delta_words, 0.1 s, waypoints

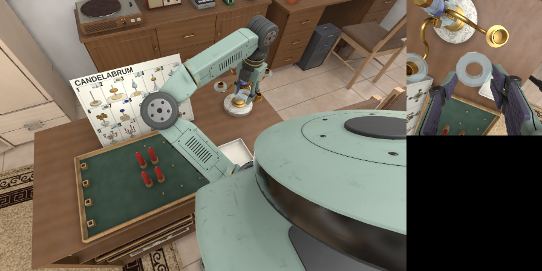R 167 553 559, -1 100 2, 76 2 -66, 54. Base. Camera 763, 1 83 55, 100 -2 0

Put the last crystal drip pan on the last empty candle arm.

R right 44 up 15 away 8 tipnear 1 tipright 1 close 5 B500500500
